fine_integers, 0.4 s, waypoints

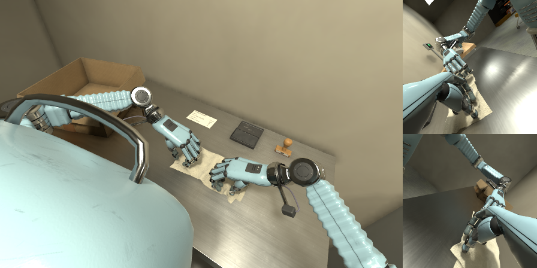R 477 -31 931, 0 3 -100, -9 100 3, 23, tips 16 69 128, 25 109 127, 7 109 128, -11 110 122, -27 112 107. L 495 155 932, 3 -2 -100, -4 100 -2, 22, tips 16 -70 128, 25 -108 128, 7 -108 127, -11 -110 122, -28 -112 106. Camera 135 -91 1462, 66 33 -68, 51 -85 9
47726,-3107,93137,1478,-31355,-469,2336,1610,6940,12806,2473,10915,12740,653,10936,12752,-1147,11000,12201,-2732,11225,10659,49455,15468,93202,-571,31091,-251,2181,1598,-6989,12840,2495,-10826,12760,651,-10815,12699,-1145,-10969,12223,-2780,-11190,10590

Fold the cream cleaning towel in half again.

47716,-3129,91269,1472,-31353,-478,2332,1597,6904,12828,2474,10886,12736,655,10917,12747,-1145,11020,12206,-2730,11244,10659,49492,15410,92438,-569,31087,-256,2033,1598,-7132,12791,2494,-10847,12757,650,-10799,12703,-1144,-11000,12227,-2766,-11172,10588
